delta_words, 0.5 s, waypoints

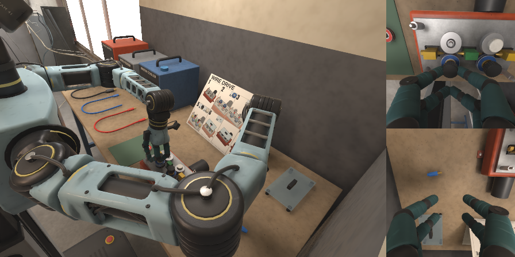R 181 454 414, 0 100 0, -67 -1 74, 40, tips 19 -28 131, 19 28 131, -19 28 131, -19 -28 131. L -106 510 518, -10 99 -9, 65 0 -76, 17, tips 19 16 130, 19 -17 130, -19 -6 126, -19 4 126. Base. Camera 1456, 3 58 81, 100 -6 0

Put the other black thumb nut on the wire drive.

R right 1t500500500i500500500m500500500r500500500 L left 4 down 2 away 8 cw 28 close 15t500477489i501538474m500522484r500477485 B500500500
